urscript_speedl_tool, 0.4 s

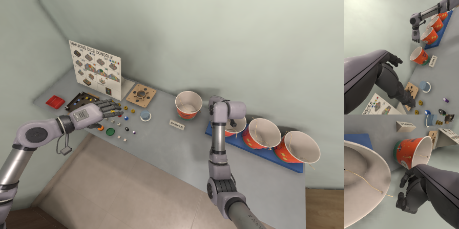R 275 628 404, 55 56 62, -83 48 30, 4, tips 16 32 108, 22 60 109, 5 43 74, -11 40 66, -27 38 60. L -269 500 245, 19 89 42, -82 38 -43, 96, tips 15 12 123, 26 -105 124, 5 -106 125, -16 -106 122, -39 -101 104. Base. Head 0 62. Camera 1596, 0 88 47, 100 0 0

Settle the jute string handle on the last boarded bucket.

speedl(in_tool([-0.033, -0.025, -0.132, 0.00, 0.00, 0.00]), a=5) # right
rq_move(244) # right
set_thumb([0.000, 0.000, 0.000]) # right
set_index([0.000, 0.000, 0.000]) # right
set_middle([0.000, 0.000, 0.000]) # right
set_ring([0.000, 0.000, 0.000]) # right
set_little([0.000, 0.000, 0.000]) # right
speedl(in_tool([0.000, 0.000, 0.000, 0.00, 0.00, 0.00]), a=5) # left
rq_move(0) # left
set_thumb([0.000, 0.000, 0.000]) # left
set_index([0.000, 0.000, 0.000]) # left
set_middle([0.000, 0.000, 0.000]) # left
set_ring([0.000, 0.000, 0.000]) # left
set_little([0.000, 0.000, 0.000]) # left
set_base([0.000, 0.000, 0.000])
set_head([0.00, 0.00])
